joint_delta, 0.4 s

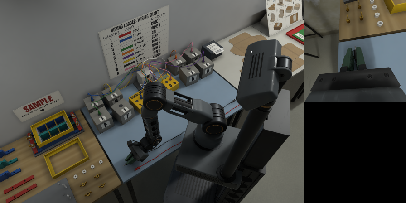R joints -18 51 132 146 63 -2, 427 218 48, 52 69 -50, 80 -60 0, 10. Torso joints 549. Base. Camera 79 667 1242, 24 -57 -78, -94 -34 -4

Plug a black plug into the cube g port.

R564373519366439575490 B500500500
